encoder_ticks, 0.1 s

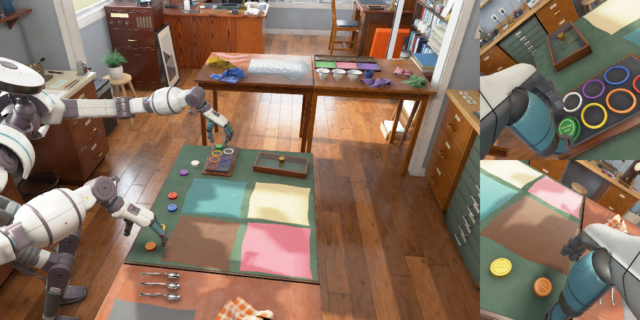R joints 55 90 -25 136 54 -71 76, 579 -402 878, 1 10 -100, 92 -38 -3, 119, tips 21 -13 152, 30 130 154, 6 130 155. L joints 97 39 -50 82 58 -71 13, 932 238 874, 0 0 -100, -95 33 0, 51, tips 22 -22 154, 30 -93 155, 6 -94 154. Torso joints 325. Base. Camera 740 -1430 1849, 15 82 -55, 98 -18 0
2670,3068,1762,3590,2660,1242,2918,119,21,-13,152,30,130,154,6,130,155,3157,2491,1478,2976,2704,1235,2191,51,22,-22,154,30,-93,155,6,-94,154,325,0,0,2048

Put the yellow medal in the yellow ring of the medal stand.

2813,3034,1628,3590,2650,1208,2926,119,21,-13,152,30,130,154,6,130,155,3162,2494,1469,2975,2710,1240,2194,51,22,-23,154,30,-93,155,6,-94,154,325,0,0,2048
